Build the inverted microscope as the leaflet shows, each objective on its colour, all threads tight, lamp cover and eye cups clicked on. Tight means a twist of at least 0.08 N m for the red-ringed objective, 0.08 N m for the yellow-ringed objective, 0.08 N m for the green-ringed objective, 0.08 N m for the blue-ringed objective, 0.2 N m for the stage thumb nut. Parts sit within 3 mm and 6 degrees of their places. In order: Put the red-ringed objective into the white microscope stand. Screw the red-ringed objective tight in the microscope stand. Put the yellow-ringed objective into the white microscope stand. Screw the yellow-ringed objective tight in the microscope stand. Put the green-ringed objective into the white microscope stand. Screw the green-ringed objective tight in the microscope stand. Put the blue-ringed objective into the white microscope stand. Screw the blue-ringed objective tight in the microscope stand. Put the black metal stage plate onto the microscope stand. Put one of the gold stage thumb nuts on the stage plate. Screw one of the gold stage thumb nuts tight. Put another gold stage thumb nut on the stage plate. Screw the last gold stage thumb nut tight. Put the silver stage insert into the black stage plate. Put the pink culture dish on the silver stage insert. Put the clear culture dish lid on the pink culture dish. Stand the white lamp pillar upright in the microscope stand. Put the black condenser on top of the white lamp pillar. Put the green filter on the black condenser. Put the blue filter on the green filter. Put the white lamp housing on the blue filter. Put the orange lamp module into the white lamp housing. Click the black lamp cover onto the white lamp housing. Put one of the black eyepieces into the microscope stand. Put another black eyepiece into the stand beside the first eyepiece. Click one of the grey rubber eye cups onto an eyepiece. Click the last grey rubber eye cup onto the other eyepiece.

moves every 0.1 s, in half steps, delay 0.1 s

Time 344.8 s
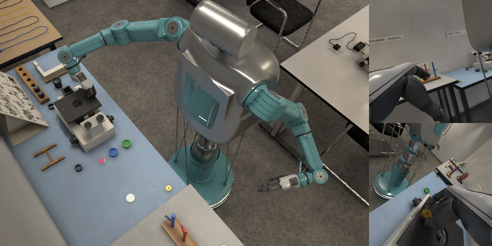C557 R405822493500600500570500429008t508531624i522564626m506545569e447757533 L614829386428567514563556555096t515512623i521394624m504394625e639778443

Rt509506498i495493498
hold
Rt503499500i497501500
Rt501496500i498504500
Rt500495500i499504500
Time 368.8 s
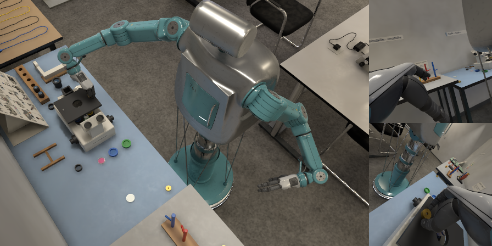C557 R405822493500600500570500429017t513525624i517569626m506545569e447757533 L614829386428567514563556555096t515512623i521394624m504394625e639778443

Rt485506500i514494500
Rt488508500i511492500
Rt495508500i504492499
Rt503509499i498491498
Rt507509499i495491498
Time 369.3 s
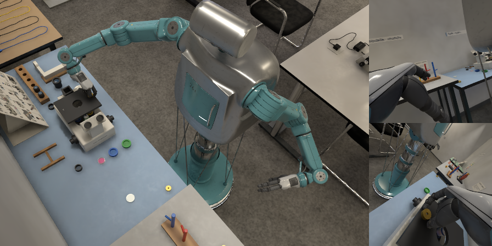C557 R405822493500600500570500429003t499534624i530561625m506545569e447757533 L614829386428567514563556555096t515512623i521394624m504394625e639778443

Rt508506500i495493499
Rt507504500
Rt508503500i495494498
Rt508503499i494495497
Rt509503498i493495497
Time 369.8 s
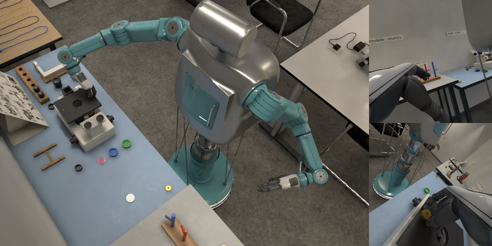C557 R405822493500600500570500429005t503534625i527562626m506545569e447757533 L614829386428567514563556555096t515512623i521394624m504394625e639778443

Rt510504498i493494497
Rt510505498i493494498
Rt509506498i494493498
Rt508507498
Rt503499500i497500500
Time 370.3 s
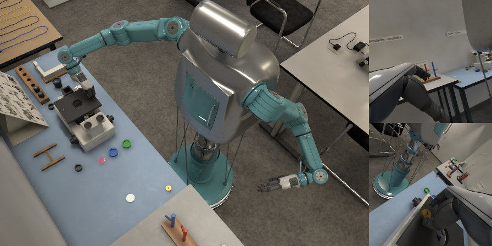C557 R405822493500600500570500429010t513530624i516566626m506545569e447757533 L614829386428567514563556555096t515512623i521394624m504394625e639778443

Rt502496500i499503500
Rt500495500i499504500
Rt497496500i503503500
R500502500t490500500i509500500
Rt486505500i514496500
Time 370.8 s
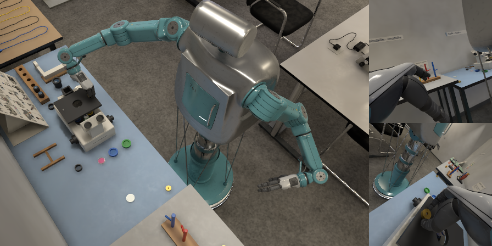C557 R405822493500600500570500429017t511525624i518569626m506545569e447757533 L614829386428567514563556555096t515512623i521394624m504394625e639778443

Rt486508500i514493500
Rt492508499i507492499
Rt500509500i500491499
Rt506509499i495491498
Rt507508499i495492498
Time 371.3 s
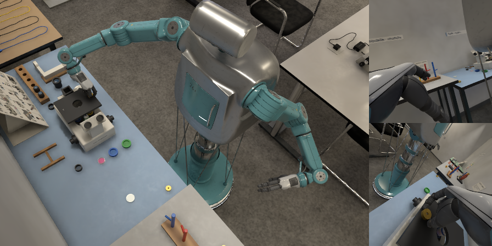C557 R405822493500600500570500429001t500536624i529560626m506545569e447757533 L614829386428567514563556555096t515512623i521394624m504394625e639778443

Rt507504500i496494499
Rt507503500i496495498
Rt508502500i495496498
Rt509502499i494496498
Rt509503499i493496498
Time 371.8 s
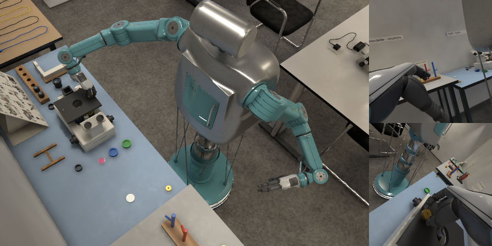C557 R405822493500600500570500429004t504534624i525562626m506545569e447757533 L614829386428567514563556555096t515512623i521394624m504394625e639778443

Rt510504498i493495498
Rt510505498i494494498
Rt509506498i495493498
hold
Rt503498500i498502500
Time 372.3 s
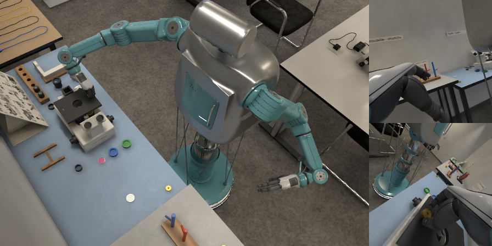C557 R405822493500600500570500429010t513530624i516565626m506545569e447757533 L614829386428567514563556555096t515512623i521394624m504394625e639778443

Rt501495500i499505500
Rt499495500i501504500
Rt493498500i506502500
Rt487503500i512497500
Rt485507500i514494500
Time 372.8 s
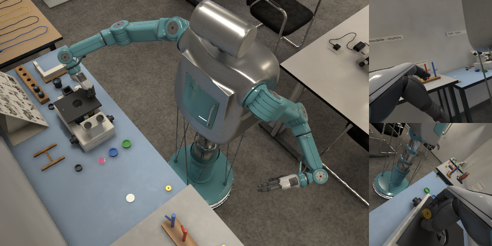C557 R405822493500600500570500429016t508526625i521569626m506545569e447757533 L614829386428567514563556555096t515512623i521394624m504394625e639778443

Rt489508499i510492499
Rt497509499i503492499
Rt504509499i497491498
Rt508509499i495491498
Rt508505500i496494499
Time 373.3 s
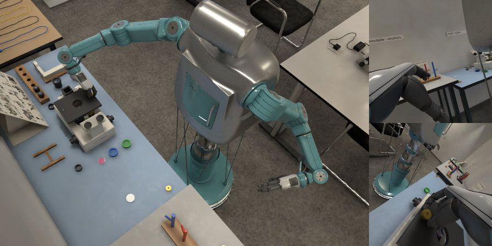C557 R405822493500600500570500429001t501536624i529560625m506545569e447757533 L614829386428567514563556555096t515512623i521394624m504394625e639778443

Rt507503500i496495499
Rt507503500i495495498
Rt508502499i494496498
Rt509503499i493496498
Rt510503499i493495498
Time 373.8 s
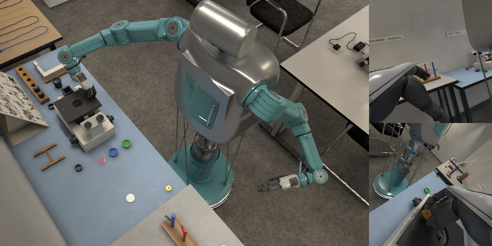C557 R405822493500600500570500429006t505533624i524563626m506545569e447757533 L614829386428567514563556555096t515512623i521394624m504394625e639778443

Rt511505499i494494498
Rt510506498i495493498
Rt509507498
Rt504499499i497501499
Rt502496500i498504500
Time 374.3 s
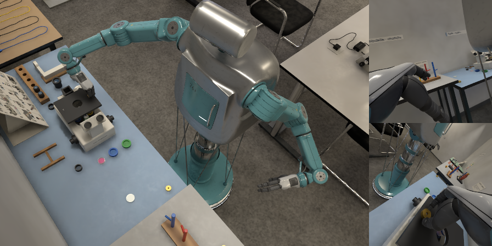C557 R404822493500600500570500429011t513529624i516566626m506545569e447757533 L614829386428567514563556555096t515512623i521394624m504394625e639778443

Rt501496500i500504500
Rt496497500i504503500
Rt490501500i510499500
Rt485505500i514495500
Rt487508500i513493500
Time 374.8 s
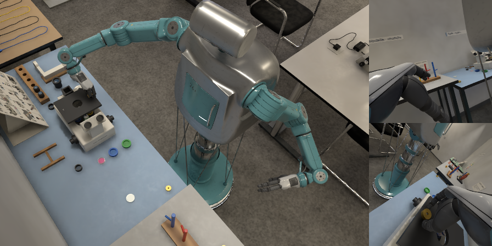C557 R405822493500600500570500429014t505527625i524568626m506545569e447757533 L614829386428567514563556555096t515512623i521394624m504394625e639778443

Rt494508499i506492499
Rt502509499i499492498
Rt507510499i495491498
Rt508506500i495493499
hold
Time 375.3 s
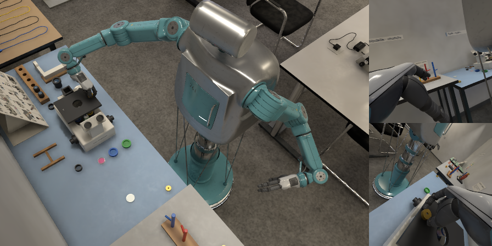C557 R405822493500600500570500429002t501536624i529560626m506545569e447757533 L614829386428567514563556555096t515512623i521394624m504394625e639778443

Rt507504500i495494499
Rt508503499i495495498
Rt509503499i493495498
Rt510503498i493495497
Rt511505498i493494497
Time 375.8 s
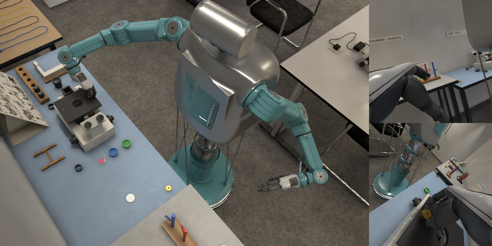C557 R405822493500600500570500429006t504532624i524563626m506545569e447757533 L614829386428567514563556555096t515512623i521394624m504394625e639778443

Rt510506498i494493497
Rt509507498
Rt505499500i497500500
Rt504497500i499503500
Rt502495500i499504500
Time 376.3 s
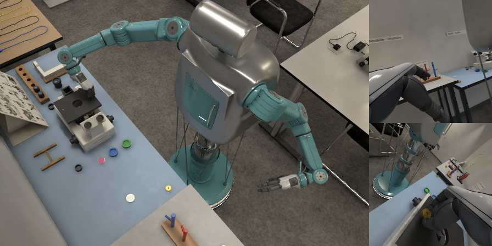C557 R404822493500600500570500429012t513528624i515567626m506545569e447757533 L614829386428567514563556555096t515512623i521394624m504394625e639778443

Rt499496500i502503500
Rt492499500i507500500
Rt487504500i513496500
Rt486508500i514493500
Rt491508500i509493500
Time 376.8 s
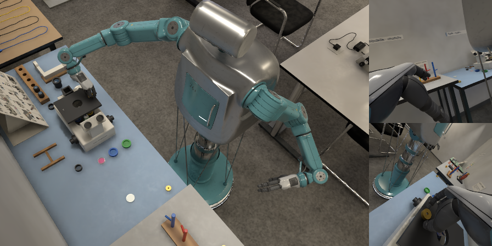C557 R405822493500600500570500429012t502528624i527566626m506545569e447757533 L614829386428567514563556555096t515512623i521394624m504394625e639778443

Rt499509500i502492499
Rt505509499i496491498
Rt507509499i494491498
Rt507504500i495493499
Ri495494498
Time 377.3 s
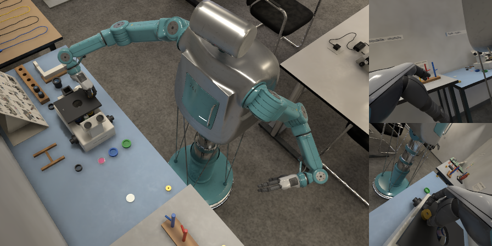C557 R405822493500600500570500429001t501536624i528561626m506545569e447757533 L614829386428567514563556555096t515512623i521394624m504394625e639778443

Rt508503500i495494498
Rt509503499i494495497
Rt510503498i493495497
Rt511504498i493495497
Rt511504499i494494498
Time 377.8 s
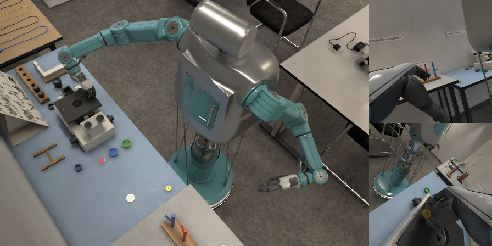C557 R405822493500600500570500429007t506532624i521564626m506545569e447757533 L614829386428567514563556555096t515512623i521394624m504394625e639778443

Rt510506498i495493498
hold
Rt505497500i498501500
Rt504494500i500504500
Rt502495500
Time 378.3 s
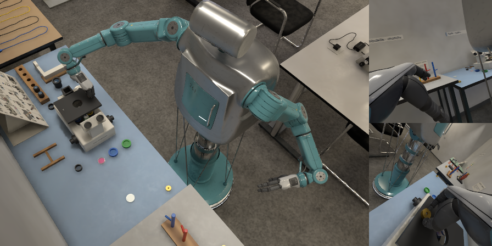C557 R404822493500600500570500429013t513528624i515567626m506545569e447757533 L614829386428567514563556555096t515512623i521394624m504394625e639778443

Rt496498500i505502500
Rt489502500i511498500
Rt485506500i514495500
Rt488508500i511493500
Rt495508500i504493499
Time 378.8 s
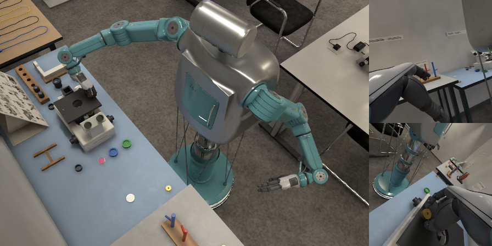C557 R405822493500600500570500429010t500530624i529565626m506545569e447757533 L614829386428567514563556555096t515512623i521394624m504394625e639778443

Rt503509500i498491499
Rt507509499i495491498
Rt507506500
Rt507504500
Ri495495498
Rt508503499i494495498
Rt509503499i493496498
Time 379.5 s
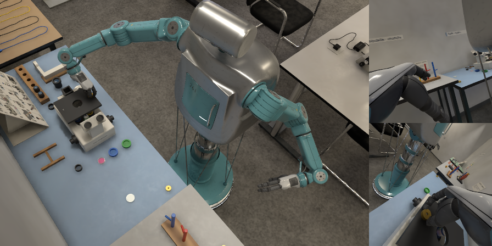C557 R405822493500600500570500429003t502535624i527561626m506545569e447757533 L614829386428567514563556555096t515512623i521394624m504394625e639778443

Rt511503499i493495498
Rt511504498i493495498
Rt511505498i494494498
Rt510506498
Rt506506498i498493498
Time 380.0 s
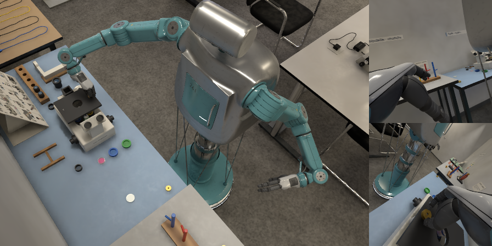C557 R405822493500600500570500429009t510530624i517565626m506545569e447757533 L614829386428567514563556555096t515512623i521394624m504394625e639778443

Rt504502499i499498499
Rt503496500i499503500
Rt503495500i499505500
hold
hold
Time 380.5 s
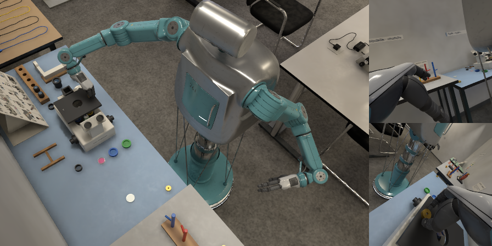C557 R405822493500600500570500429014t514527624i515568626m506545569e447757533 L614829386428567514563556555096t515512623i521394624m504394625e639778443

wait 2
Rm500500501
Ri500499500m500499504
Rt501499501
Rm500499504
R500496500
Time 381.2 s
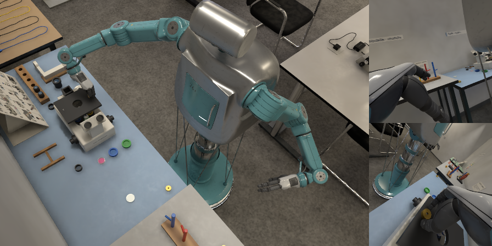C557 R405822493500600500570500429017t515524624i515570626m507544573e447757533 L614829386428567514563556555096t515512623i521394624m504394625e639778443

R500490500
R500486500500498500500
R502484501500496500500
R502482501500490500500
R502482501499484502500
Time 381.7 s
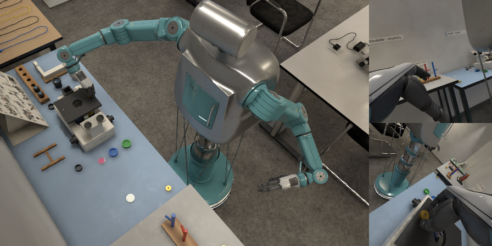C557 R405819493500600500572500430017t515524625i515570626m507543574e447756534 L614829386428567514563556555096t515512623i521394624m504394625e639778443

R500490500499486502500
R500496500
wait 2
Rt500499500i500501500
Rt500493501i501509501m499499508
Rt500481502i502520502m498511532
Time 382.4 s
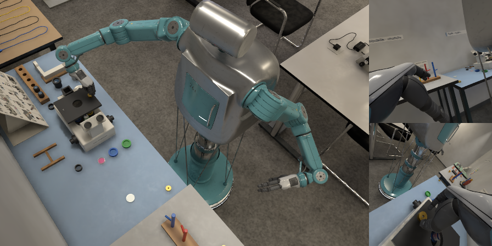C557 R405817493499600500577500436019t515523625i515572626m506543575e446755533 L614829386428567514563556555096t515512623i521394624m504394625e639778443

Rt500470500i501527500m497540548
Rt501474498i505526497m498554542
Rt500480496i505517496m499548520
Rm501526504
Rm501515499
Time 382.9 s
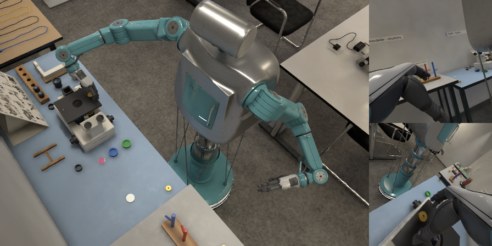C557 R405817493499600500577500436096t515490623i521604624m504598626e446755533 L614829386428567514563556555096t515512623i521394624m504394625e639778443

Ri500500501
hold
Ri500500501
Ri500501500
R500502500t500511502i500492501m500494500
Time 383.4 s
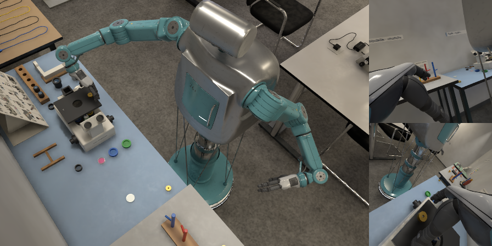C557 R405817493499600500577500436096t515488623i521605624m504606625e446755533 L614829386428567514563556555096t515512623i521394624m504394625e639778443

R500504500t500516502i500488501m500489500
R501508503t500516501i500487500m500487500
R501510503t500512500i500489500m500487500
R500512500t500511500i500489500m500488500
R501514498t500513500i500488500m500488500
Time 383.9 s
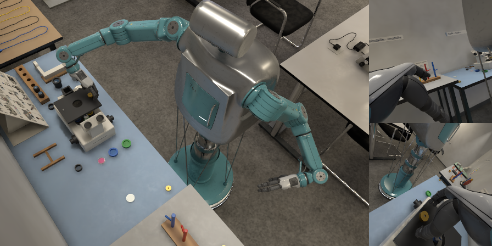C557 R405819494499600500577500436065t515507624i521587626m505589625e446756533 L614829386428567514563556555096t515512623i521394624m504394625e639778443

R501514498t500506500i500489500m500488500
R502514501t500504500i500495500m500494500
R502512501t500503500i500496500m500495500
R500506500m500497500
Rt500503500
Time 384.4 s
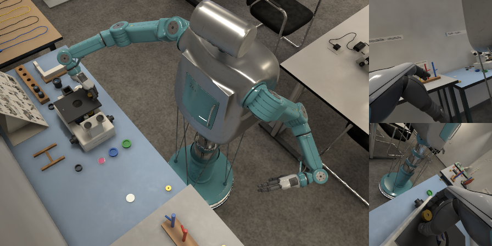C557 R405823494499600500577500436045t515516625i521576626m505577625e447757532 L614829386428567514563556555096t515512623i521394624m504394625e639778443

Rt500503500i500497500
Rt500501500i500499500
Rt500504500i500497500m500499500
Rt500504500i500496500m499496500
R497500501t500505500i500495500m499495500
Rt500505500i500495500
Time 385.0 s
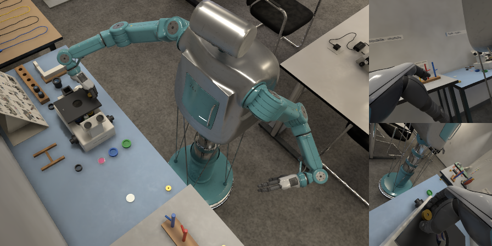C557 R405822494499600500577500436035t515521625i521571625m504573625e447757531 L614829386428567514563556555096t515512623i521394624m504394625e639778443

Rt500505500i500495500m500495500
Rt500505500i500495500m500495500
Rt500505500i500494500m500495500
Rt500505500i500494500m500495500
Rt500505500i500499500m500495500
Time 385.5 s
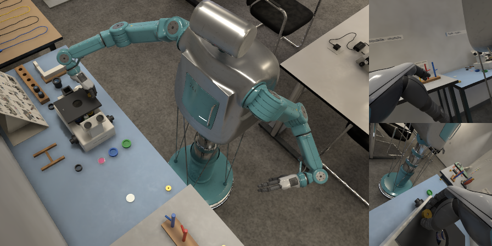C557 R405822493499600500577500436022t515528625i521565626m504566625e446757531 L614829386428567514563556555096t515512623i521394624m504394625e639778443

Rt500500499m500495500
Rt500500499m500495500
Rt500507498i500493498m500499499
Rt501518495i500487496m501497498
Rt502521494i499485495m501496497
Ri499486496m501495498
hold
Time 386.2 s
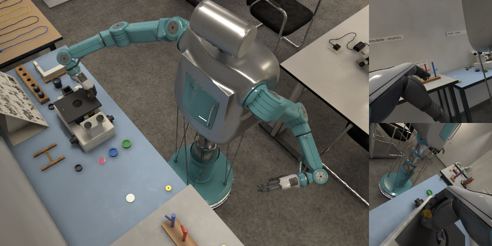C557 R405823494499600500577500436018t515530624i521564626m504562625e446757531 L614829386428567514563556555096t515512623i521394624m504394625e639778443

hold
R500500500501512498500t502519494i499485495m500494498
R502500501501524498500
R502500501500530500500t503521494i499485495
R502500501500530500500t504522493i499484495
R500500500500530500500t506525491i499483494m500492497
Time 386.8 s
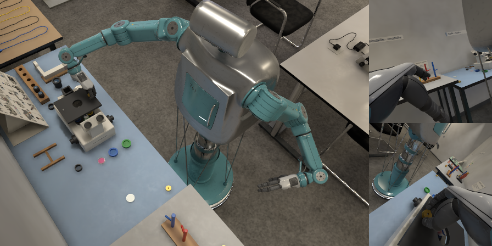C557 R405823494500600500567500426018t513530624i521563626m504563625e448757535 L614829386428567514563556555096t515512623i521394624m504394625e639778443

R501500498500532500500t508527490i499482493m500491496
R499500497499532502500i499483494
R498500499499530502500t509527490
R498500499500530500500
R498500499498530499500
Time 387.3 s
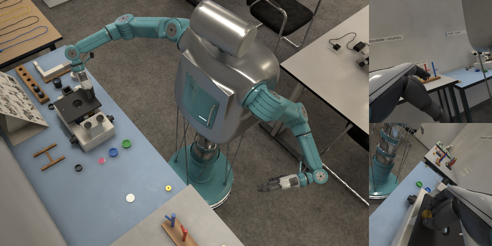C557 R405823494500600501542501409017t511530624i521563626m504562625e452756545 L614829386428567514563556555096t515512623i521394624m504394625e639778443

R500500500498518499500
R500500500500508500500t511527490
hold
hold
R498500499500512500500
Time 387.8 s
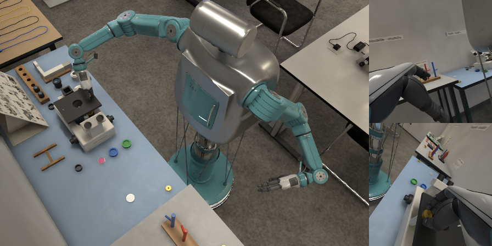C557 R405823494500600501531501405017t511530624i521563626m504563625e454755547 L614829386428567514563556555096t515512623i521394624m504394625e639778443

R499500497500526500500e509478524
R501500498499532502500
R501498498500530500500t512527490
R500498500498520499500
hold
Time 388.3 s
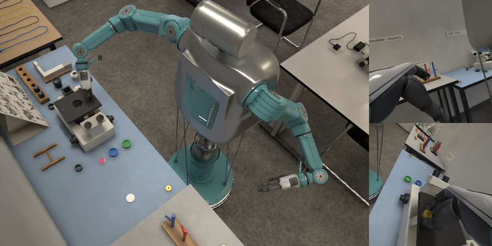C557 R405822493500600501511501401017t511530624i521562626m504563625e455750553 L614829386428567514563556555096t515512623i521394624m504394625e639778443

Rt514528490
hold
R499500497
hold
hold
Rt505514496i499491497m500496498
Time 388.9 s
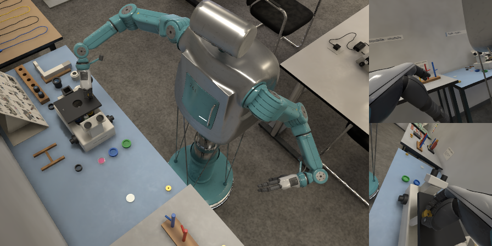C557 R406823493500600500509500400015t522532625i521561625m503562625e456750553 L614829386428567514563556555096t515512623i521394624m504394625e639778443

Rt491498500i500501500m500501500
Rt491497500i500502500
Rt492497500i500503500m500502500
Rt495498499i500503500m500502500
Rt497498499i500503500m500503500
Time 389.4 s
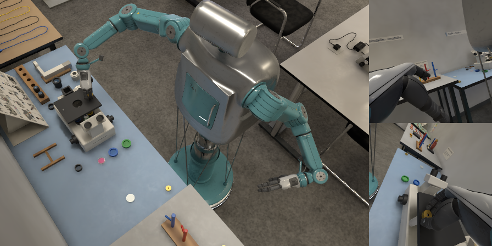C557 R405822493500600500509500400023t514526625i521565625m503564625e455750553 L614829386428567514563556555096t515512623i521394624m504394625e639778443

Rt499492499i500508500m500508500
Rt501492499
Rt502495500m501505500
Rt502500500
hold
